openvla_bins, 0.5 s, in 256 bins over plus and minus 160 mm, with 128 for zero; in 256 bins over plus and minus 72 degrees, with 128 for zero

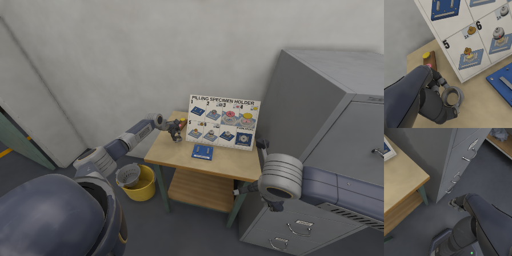R 197 223 474, -40 55 74, 92 25 31, 96, tips 15 -12 123, 21 106 124, 4 106 125, -13 107 122, -28 104 102. L -90 59 874, 23 80 55, -28 59 -75, 26, tips 16 -19 124, 14 -74 125, 6 -45 63, -10 -42 56, -22 -42 51. Base. Camera 652, 0 -78 -62

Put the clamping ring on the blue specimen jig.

128 128 128 128 128 128 255 128 128 128 128 128 128 128 128 128 128 128 128 128 128 128 136 138 95 128 125 123 28 128 128 128 128 128 128 128 128 128 128 128 128 128 128 128 128 128 128
